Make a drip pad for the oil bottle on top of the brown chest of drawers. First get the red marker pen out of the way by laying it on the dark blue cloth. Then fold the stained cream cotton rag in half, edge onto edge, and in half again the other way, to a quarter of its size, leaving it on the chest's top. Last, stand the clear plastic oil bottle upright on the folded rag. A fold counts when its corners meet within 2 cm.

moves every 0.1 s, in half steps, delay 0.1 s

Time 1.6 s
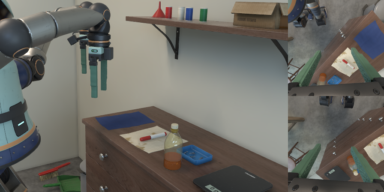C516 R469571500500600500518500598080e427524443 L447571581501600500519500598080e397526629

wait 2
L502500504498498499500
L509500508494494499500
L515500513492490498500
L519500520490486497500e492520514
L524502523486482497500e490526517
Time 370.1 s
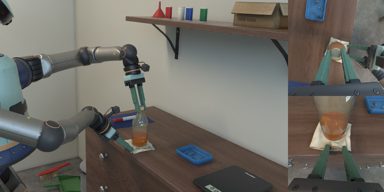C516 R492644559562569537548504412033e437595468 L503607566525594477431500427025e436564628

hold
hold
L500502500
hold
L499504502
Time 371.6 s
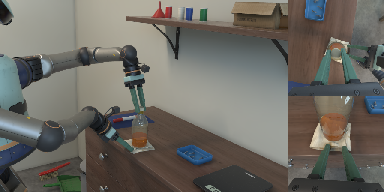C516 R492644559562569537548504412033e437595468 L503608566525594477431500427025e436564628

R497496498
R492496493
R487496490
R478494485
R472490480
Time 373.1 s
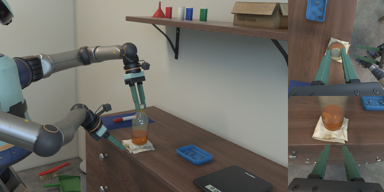C516 R484640553562569537548504412033e438595460 L503604566525594477431500427025e436563628

L537470447
L546490434
L550500432
L549500434
L546500434
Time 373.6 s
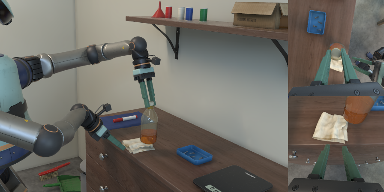C516 R484640553562569537548504412033e438595460 L513598551524594477431500427025e449559614

L542502439
L534508452
L523514467
L513520485
L506524494
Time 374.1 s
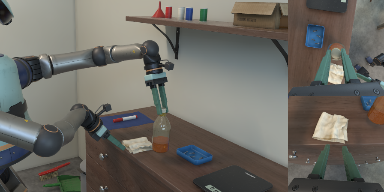C516 R484640553562569537548504412033e438595460 L523600536525594477431500427025e458559599

L501528498
L500528500
L500526500
L500522500e497500505
L497516501e497498505
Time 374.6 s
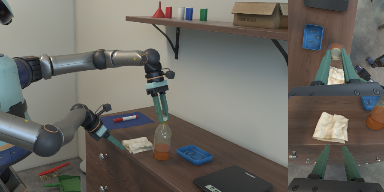C516 R484640553562569537548504412033e438595460 L524608536525594477431500427025e458562600

Le498500503
hold
hold
L500502500500500500533
hold
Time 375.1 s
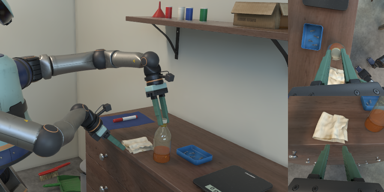C516 R484640553562569537548504412033e438595460 L524609536525594477431500427026e458562600

hold
hold
hold
hold
L495484504
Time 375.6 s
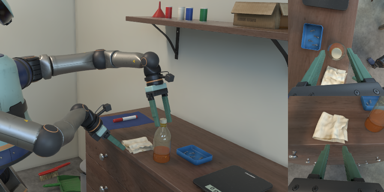C516 R484640553562569537548504412033e438595460 L524609536525594477431500427058e458562600

L489454512
L485442522501494503500
L484456528501484507500
L487476532501476510500
L491490532503472511500
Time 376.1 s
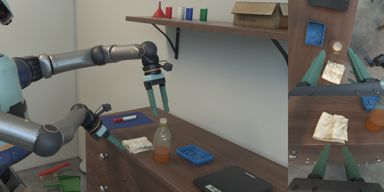C516 R484640553562569537548504412033e438595460 L521599540525594478436499423058e456558603

L492496530502470513500
L491500532502468513500
L492502535505466512500
L493504533505466512500
L492508530502468513500
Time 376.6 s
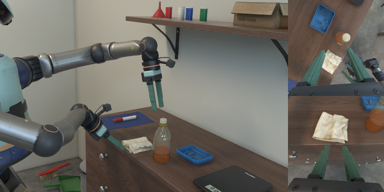C516 R484640553562569537548504412033e438595460 L518598549519597487461495408058e455556604

L492512530502470513500
L491516532502468513500
L490520529502468513500
L489528531503468511500
L489538533505468512500
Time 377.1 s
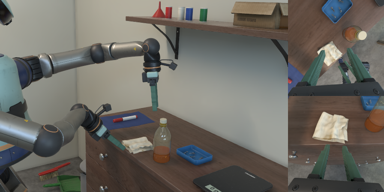C516 R484640553562569537548504412033e438595460 L516602557511599493491494401058e454557606

L488548534504468514500
L487556532502468513500
L488562530503468511500
L486564529503468511500
L489568524501472510500
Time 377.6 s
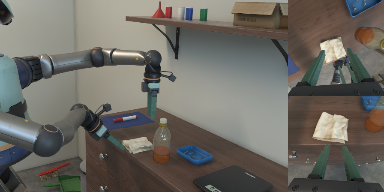C516 R484640553562569537548504412033e438595460 L513615566501600498522498403058e453562608

L493576517501482507500
L494576510502490504500
L497562505
L499540502
hold
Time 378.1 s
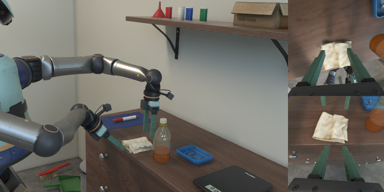C516 R484640553562569537548504412033e438595460 L511635570496600499537501407058e453570610

L500502500
hold
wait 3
L500498500
hold
hold
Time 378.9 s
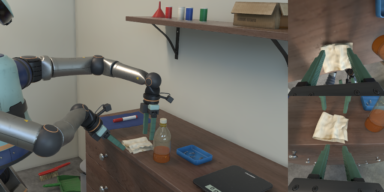C516 R484640553562569537548504412033e438595460 L511636570496600499537500407058e453570610

hold
R514496512503498502517 L501504498
R526490526505496503500 L501510498
R531488531507496504500 L500514500
R531490531507494504500 L500514500
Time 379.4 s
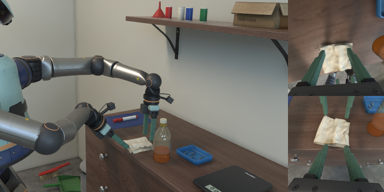C516 R489638557560569540550508414050e438594463 L511638570496600499537500407058e453571610

R530498528505494503500 L501516498
R525506525506496501500 L501522498
R516518516 L500528500
R508526507 L500528500e502502497
R502518504 L500516500e501498498
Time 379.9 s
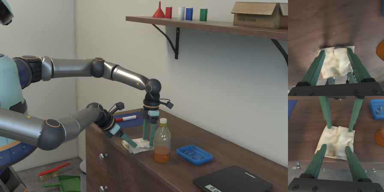C516 R494641563557569545552512415050e437595468 L511644570496600499537500407058e454573609

R499506502
hold
hold
R501502498 L500504500498500499500
L500506500497500498500
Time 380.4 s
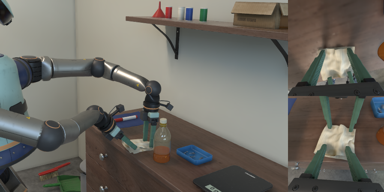C516 R494642563557569545552512415050e437595469 L511645570497600498537500407058e453573609

R500504500 L500506500497500498500
L500506500497500498500
hold
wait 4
L500508500500500500500
hold
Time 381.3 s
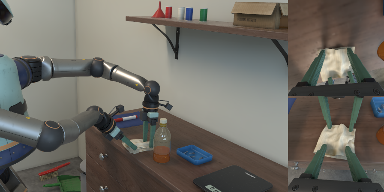C516 R494643563557568545552512415050e437596469 L511645570498600497537498407058e453573610

hold
L500508500501500503500
hold
hold
L500506500
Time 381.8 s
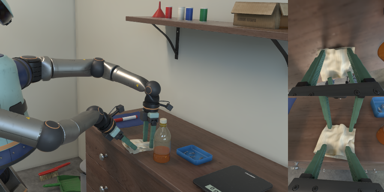C516 R494643563557568545552512415050e437596469 L511645570497600498537499407058e453573609

hold
hold
L502506497500500500505
L503508495
hold
L499508497500502500500
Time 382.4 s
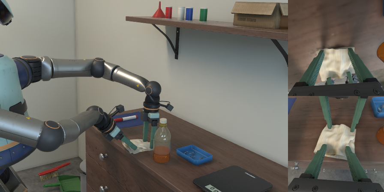C516 R494643563557568545552512415050e437596469 L511645569497600498537499407063e454573609

hold
hold
L500506500
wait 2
L502508497500500500507
L501508494
hold
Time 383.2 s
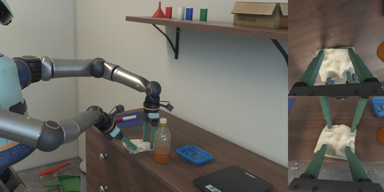C516 R494643563557568545552512415050e437596469 L512645568497600498537500407070e454573608

hold
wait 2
R499502497
R498502496
R498504495
R498504495
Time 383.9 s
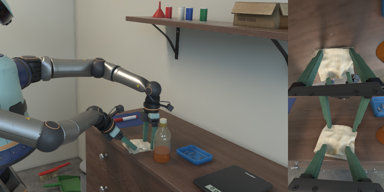C516 R494643563557568545552512415050e437596468 L512645568497600499537500407070e454573608

R497502494
R498502492499500502500
R499504493
R498502495
hold
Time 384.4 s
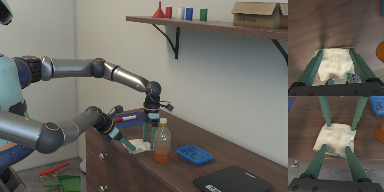C516 R493643561557569545552512416050e437596466 L512645568497600499537500407070e454573608

hold
hold
R503502502 L503508502
R507502504 L505508503
R509502505 L507508504
R508502507 L508508507
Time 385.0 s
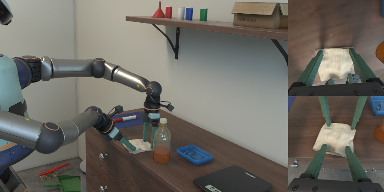C516 R493643561557569545552512415050e437596466 L512645569497600498537500407070e454573607

R508502507 L509508508
R509502505 L508508507
R509502505 L508508507
R508502507 L508508507
R506502506
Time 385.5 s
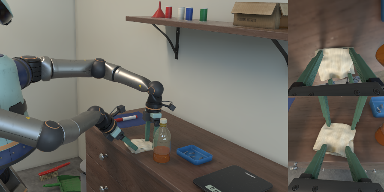C516 R495643562557569545552512415050e437595469 L514645570497600498537500407070e455573606

L502508504
hold
hold
R499502497
R498502495
R498502495
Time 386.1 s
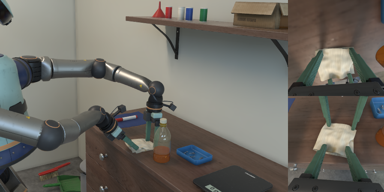C516 R496643563557569545552512415050e437595469 L514645570497600498537500407070e455573606

R498502495
R498502495
R498502495
hold
R500502500
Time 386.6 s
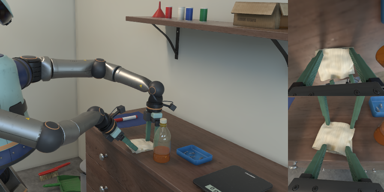C516 R495643561557569545552512415050e437596467 L514645570496600498537500407070e455573606

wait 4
R502502501
hold
hold
R500500500
R500496500
R500492500
R499490497
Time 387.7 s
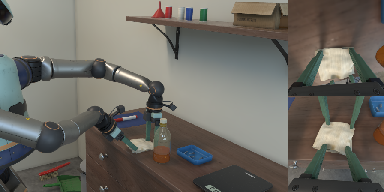C516 R495642561557569545552512416050e437595467 L514645570496600498537500407070e455573606

R494488494
R485488489
R476490482
R468492475e504496465
R467494477
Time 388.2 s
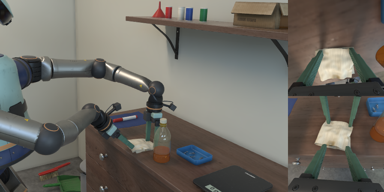C516 R490639558557569545552512416050e438595463 L514645570496600498537500407070e455573606

R472496480
R484502488
hold
hold
hold
L501484503500500500496
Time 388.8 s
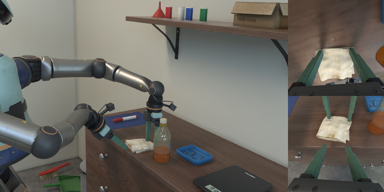C516 R486638554557569545552512415050e438595457 L514645570497600498537500407070e455573606

L501460503
R500498500 L502432497498506495500
L501416489500512491500
L504410484501518487500
L504414481501524487500
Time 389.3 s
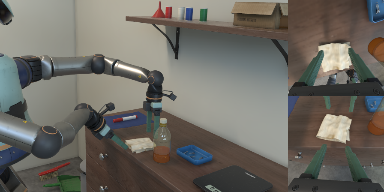C516 R486638554557569545552512416050e438595457 L515629569501600499531498405066e453566609

L503412479502528485500
L504414477501528482500
L505424471501528482500
L506434462501528482500
L509442448501528482500
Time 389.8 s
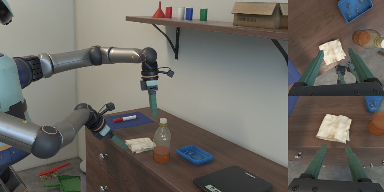C516 R486638554557569545552512415050e438595457 L516608563515599498508497400066e452559610

L510450437500526484500
L509462423502526485500
L510476416502524485500
L510486430501520487500
L507492447500514491500e510492474
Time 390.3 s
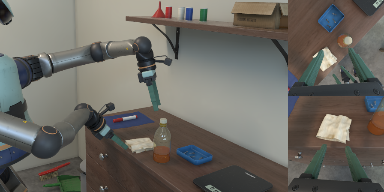C516 R486638554557569545552512415050e438595457 L518596543531595493480499402066e456554601

L504498472498506495500e505494487
L500500491499502497500e498494499
Le499500502
hold
hold
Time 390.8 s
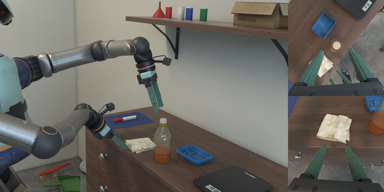C516 R486638554557569545552512415050e438595457 L519595538534594492476500403066e457553599

hold
hold
L508520498500500500495
L515540494
L517548494
L517548494
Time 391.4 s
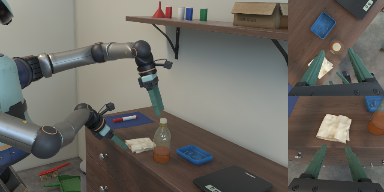C516 R486638554557569545552512415050e438595457 L521599537534594492476500403061e458555599

L515540497
L510528499
L505514498
hold
L500500500
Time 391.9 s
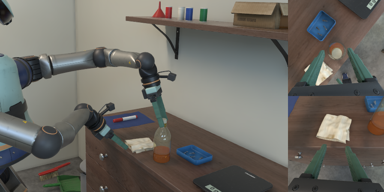C516 R486638554557569545552512415050e438595457 L524609536533594491475500403061e459559597

hold
L500500500500500500460
L500500500500500500460
L500500500500500500460
L500500500500500500462
hold
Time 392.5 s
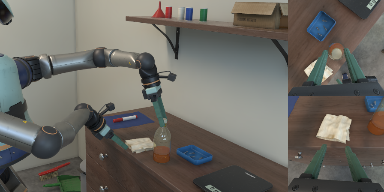C516 R486638554557569545552512415050e438595457 L524609536534594491475500403039e459559597

hold
hold
hold
L500494500
L500470500
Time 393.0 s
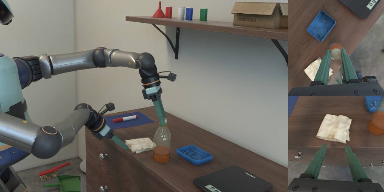C516 R486638554557569545552512415050e438595457 L524609536534594491475500403025e459559597

L498442503
L486432520
L475440541
L465462563
L456486574
